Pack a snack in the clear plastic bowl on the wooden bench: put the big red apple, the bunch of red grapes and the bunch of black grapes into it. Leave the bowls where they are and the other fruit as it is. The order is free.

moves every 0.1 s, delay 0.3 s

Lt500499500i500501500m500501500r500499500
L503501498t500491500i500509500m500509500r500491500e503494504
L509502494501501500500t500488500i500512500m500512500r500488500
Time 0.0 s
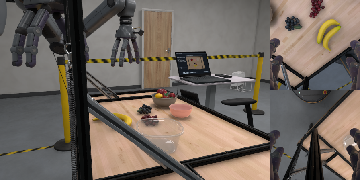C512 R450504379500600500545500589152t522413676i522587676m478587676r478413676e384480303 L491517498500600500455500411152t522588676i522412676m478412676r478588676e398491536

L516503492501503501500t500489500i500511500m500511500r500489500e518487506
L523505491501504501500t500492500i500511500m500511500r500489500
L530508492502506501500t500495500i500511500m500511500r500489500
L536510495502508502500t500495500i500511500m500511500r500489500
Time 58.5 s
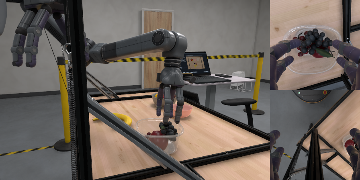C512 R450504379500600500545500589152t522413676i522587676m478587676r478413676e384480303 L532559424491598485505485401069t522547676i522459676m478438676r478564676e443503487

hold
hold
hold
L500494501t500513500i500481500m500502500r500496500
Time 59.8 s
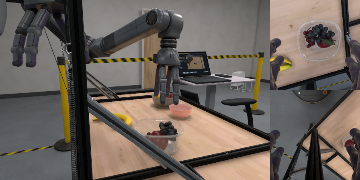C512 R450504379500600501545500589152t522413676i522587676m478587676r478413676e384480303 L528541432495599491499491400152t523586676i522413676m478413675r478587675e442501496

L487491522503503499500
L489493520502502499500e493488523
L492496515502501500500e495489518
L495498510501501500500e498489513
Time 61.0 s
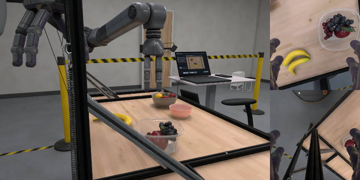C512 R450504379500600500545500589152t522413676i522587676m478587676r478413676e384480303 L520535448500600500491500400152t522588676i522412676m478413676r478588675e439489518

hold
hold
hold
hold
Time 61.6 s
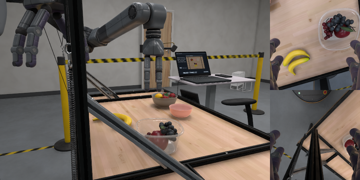C512 R450504379500600500545500589152t522413676i522587676m478587676r478413676e384480303 L519535448500600500491500400152t522588676i522412676m478413676r478588675e439489518

done
